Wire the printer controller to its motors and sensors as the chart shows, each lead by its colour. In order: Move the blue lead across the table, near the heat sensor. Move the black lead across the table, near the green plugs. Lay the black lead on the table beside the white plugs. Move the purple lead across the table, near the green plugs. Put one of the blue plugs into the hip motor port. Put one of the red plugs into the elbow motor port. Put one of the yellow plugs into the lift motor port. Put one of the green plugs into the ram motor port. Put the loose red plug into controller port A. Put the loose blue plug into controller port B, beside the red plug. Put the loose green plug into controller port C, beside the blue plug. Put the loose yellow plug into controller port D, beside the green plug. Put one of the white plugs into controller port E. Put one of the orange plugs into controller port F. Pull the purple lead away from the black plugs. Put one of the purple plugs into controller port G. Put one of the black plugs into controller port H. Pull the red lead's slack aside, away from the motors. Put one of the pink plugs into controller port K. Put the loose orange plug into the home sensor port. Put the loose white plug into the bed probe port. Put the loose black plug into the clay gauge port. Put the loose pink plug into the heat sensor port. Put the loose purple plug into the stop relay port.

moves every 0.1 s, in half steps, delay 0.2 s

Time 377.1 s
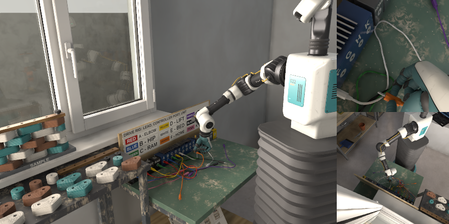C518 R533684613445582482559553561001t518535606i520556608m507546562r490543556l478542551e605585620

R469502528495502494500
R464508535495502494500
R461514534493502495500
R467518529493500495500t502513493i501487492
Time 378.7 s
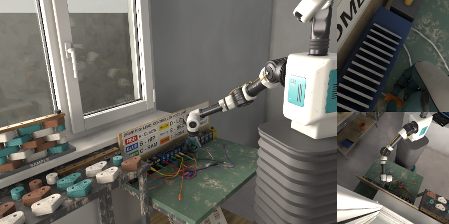C518 R519690626450584477562553558001t518535606i519556608m507546562r489544555l478542551e597600610

R494496502t504523486i505479484
hold
R495494504
hold
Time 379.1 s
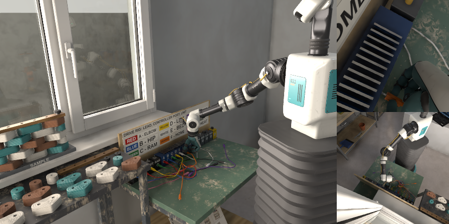C518 R519690626450584477562553557000t518536606i519556608m507546562r489544555l478542551e596600610

hold
R500494497
R505494493
R510496490
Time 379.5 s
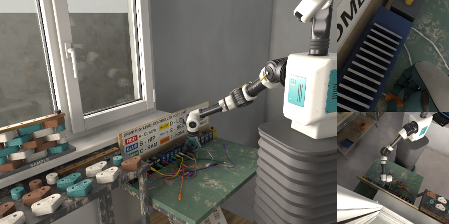C518 R519690626450583478562553558000t518536606i519556608m507546562r489544555l478542551e597600610

R511496488t503519489i504482487
R508496491t502514492i503485490m500500499r500500499l500501499
Rt502510495i502489493
hold
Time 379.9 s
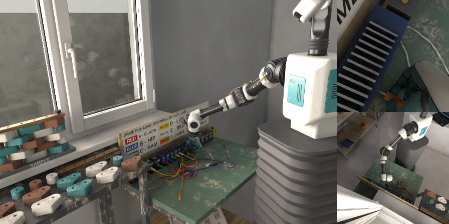C518 R520690625450583478562553558000t518535606i519556608m507546562r489544555l478542550e598599611

Rm500500501l501500500
hold
hold
R502496499496500495500
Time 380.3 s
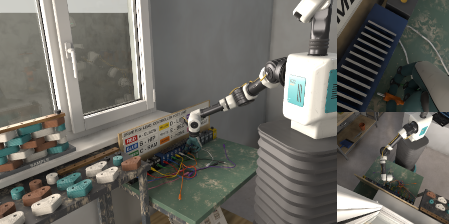C518 R521690625450583478562553558001t518535606i523556608m507546562r490543555l478543550e598599611

R499496498494500492500
R496498501494500492500
R493498503497500497500
R492496506
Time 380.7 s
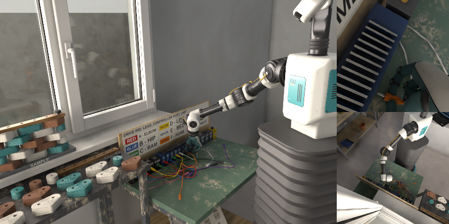C518 R521690625453585475564552556001t518535606i523556608m507546562r490543555l478543550e596600610

R492496506
hold
Rt503511495i498488492r500500501l500499501
Rt504513493i499486490
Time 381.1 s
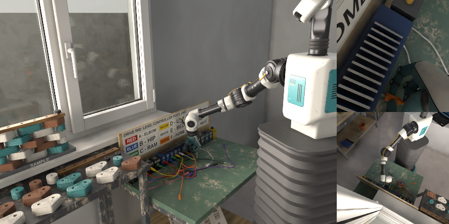C518 R519691626453585475565552556001t518535606i523556608m507546562r490543555l478543550e595600609

Ri499487491
Rt504511495i501489494
Rt503513494i502488493
R495496504499504498500t503514493i501486491
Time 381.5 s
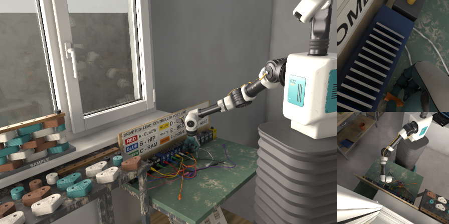C518 R519690626453585475564552556001t519535606i521556608m507546562r490543556l478542551e595600609

R486492508497508497500t502513493i497485489
R486494511498512494500t503512494i500488492
R484494513497514493500t504515493i503487492
R482494512497514493500t505517491i502484489
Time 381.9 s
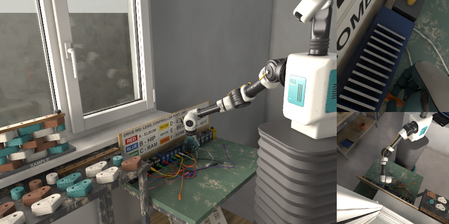C518 R518690627454585476568552552001t518535606i520556608m507546562r490543556l478542551e592601608

R480494514497512493500t505519489i502482487
R483494511497508497500t504521487i505480485
Rt505522485i505478483
R491494508503496503500
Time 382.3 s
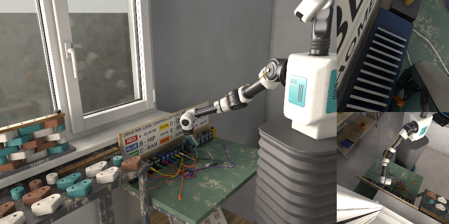C518 R517690628456587477574550545001t515536606i519556608m507546562r490543556l478542551e586602605

R497494503505490506500
R505496496505486506500
R508496494505484506500
R507496492504488505500
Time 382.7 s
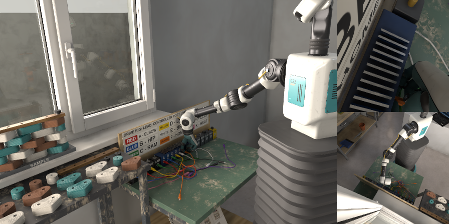C518 R516690629454586476570551550000t515536606i519556608m507546562r490543556l478542551e589602606

Rt504520487i504480486
Rt504522485i505479484
Rt503522485
hold
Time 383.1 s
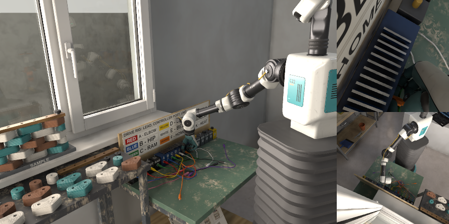C518 R516690628454585476567551554000t517536606i519556608m507546562r490543556l478542551e591601608

R503496497500500500500
hold
hold
hold
Rt502516490i504484489
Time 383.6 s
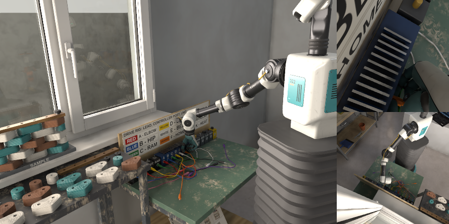C518 R516690628454585475566551554000t517536606i519556608m507546562r490543556l478542551e591601608

R506496495t500505498i501495498
Rt500499500i500501500
R507496492t500496501i500503500
Rt500495501i499506499
Rt500491501i499509499m500499505r500499502l500499501
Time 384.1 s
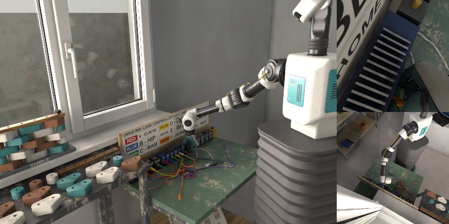C518 R517690628454585475566552554004t517534606i518558609m507546562r490543556l478542551e592601608

Rt500496499m500498507r500498506l501498505
Rt500499499i499503500m500499506r500498504l501499504
Rm500500506r500498506l501500504
Ri500499500m500500505r500499505l501499504
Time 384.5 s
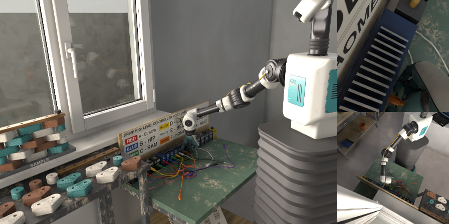C518 R517690628454585475566551554013t517527606i517567608m507544569r490541560l478540555e592601608

R503494500l501499504
R510486502498502501500
R515478503498506501500m500500501r500500501
R526470500496518498500
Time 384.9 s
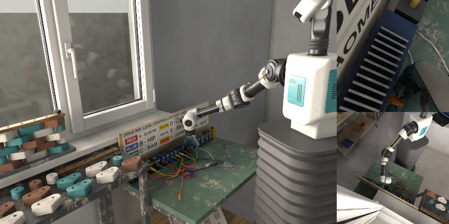C518 R518689628454585475567552554012t517528606i517566608m507544573r490540565l479539559e593600609

R534470491492532493500
R535480480487546490500
R529494469483554488500
R524504460483560488500
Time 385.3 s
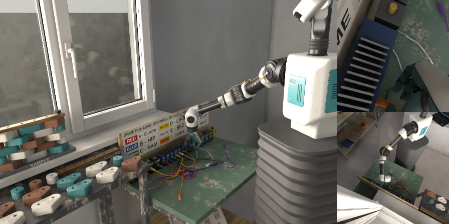C518 R523685627452586480577552537012t517528606i517566608m507544574r490540566l479539559e596596613

R524508453484560487500
R524510447486560486500
R523506448485560484500
R521504447485560481500
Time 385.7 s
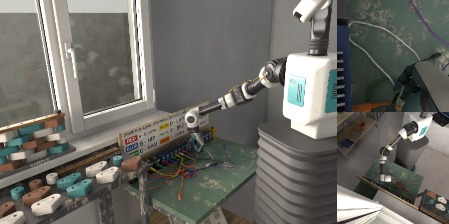C518 R528687619454588491589546497012t517528606i517566608m507544574r490540566l479539559e597598611

R520502448486560480500
R518500446488558476500
R520498448490558475500
R518494449491556473500
